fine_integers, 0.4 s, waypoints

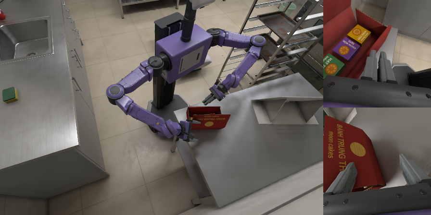R 493 -258 914, 33 75 -57, 59 -63 -50, 90. L 376 -63 896, -12 -77 -63, -99 16 0, 8. Base. Camera 660 -674 1802, -40 34 -85, 60 80 3
49320,-25798,91370,-22066,-5791,-7350,9028,37615,-6343,89645,15324,-17983,7329,835,0,0,0

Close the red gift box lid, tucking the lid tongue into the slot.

47558,-26335,88857,-22146,479,-4377,9031,35245,-14624,87711,16407,-17471,7647,35,3,-1,1
